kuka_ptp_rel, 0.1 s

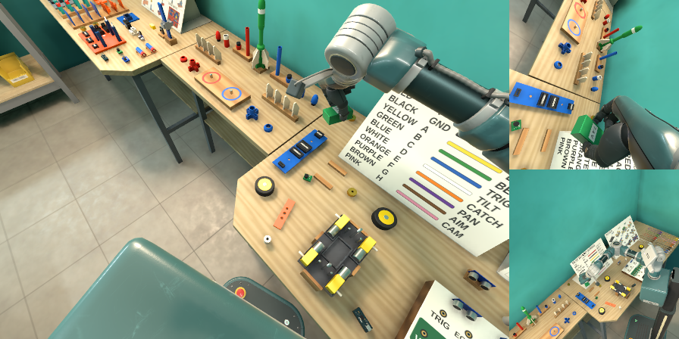R joints 87 19 -81 99 56 -90 27, 558 45 977, 13 -43 -89, 74 64 -20, 18, tips 15 24 124, 15 69 125, 6 45 62, -10 43 56, -22 41 51. Torso joints 647. Base. Head 28 58. Camera 115 31 1353, 46 25 -85, 48 -88 0

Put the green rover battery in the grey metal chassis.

PTP_REL {A1 0.02, A2 0.00, A3 0.01, A4 0.07, A5 0.00, A6 -0.05, A7 0.05}
GRIP(2.7)
SET_base({forward -1.0, left 1.2, turn_left -0.38})
